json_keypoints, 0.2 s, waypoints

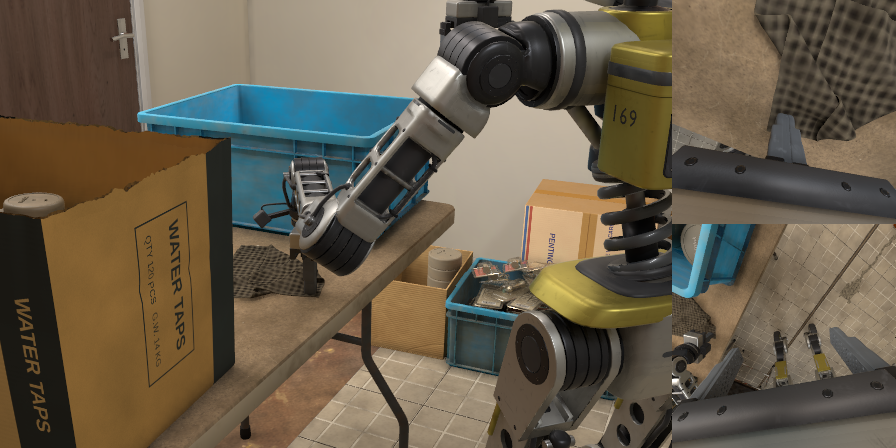R 466 8 379, 0 0 -100, 0 -100 0, 110. L 392 353 14, 0 0 -100, 88 -48 0, 0. Camera -835 703 597, 89 -29 -34, -31 -95 0
{"right": {"points": [465.6, 7.6, 498.8, 465.5, 72.6, 378.8, 465.5, -57.4, 378.8]}, "left": {"points": [392.0, 353.7, 133.8, 400.8, 348.7, 13.8, 383.2, 358.3, 13.7]}}

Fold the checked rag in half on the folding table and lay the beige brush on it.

{"right": {"points": [465.4, 8.1, 499.0, 465.4, 73.1, 379.0, 465.4, -56.9, 379.0]}, "left": {"points": [371.5, 351.9, 130.7, 380.3, 346.6, 10.8, 362.5, 356.6, 10.7]}}
